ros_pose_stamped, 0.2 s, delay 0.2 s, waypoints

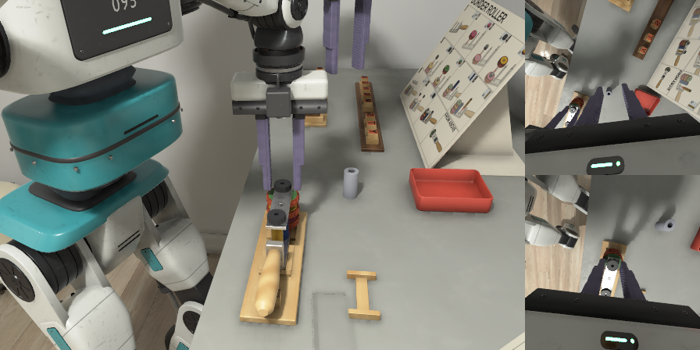R 382 31 913, 0 0 -100, 91 42 0, 34. L 399 240 1039, 0 0 -100, 60 80 0, 42. Base. Camera 665 -502 1272, -44 74 -50, 87 49 -4
right_pose: {position: {x: 0.3824, y: 0.0312, z: 0.9132}, orientation: {x: 0.539, y: 0.843, z: 0.002, w: 0.001}}
right_gripper: {position: 0.0338}
left_pose: {position: {x: 0.3991, y: 0.2396, z: 1.0394}, orientation: {x: 0.316, y: 0.949, z: 0.000, w: 0.001}}
left_gripper: {position: 0.0422}
base: {forward: 0.0000, left: 0.0000, turn_left: 0.000}

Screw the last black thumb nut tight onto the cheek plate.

right_pose: {position: {x: 0.3829, y: 0.0315, z: 0.9136}, orientation: {x: 0.291, y: 0.957, z: 0.002, w: 0.000}}
left_pose: {position: {x: 0.3995, y: 0.2404, z: 1.0395}, orientation: {x: 0.316, y: 0.949, z: 0.000, w: 0.001}}
base: {forward: -0.0006, left: 0.0000, turn_left: 0.000}
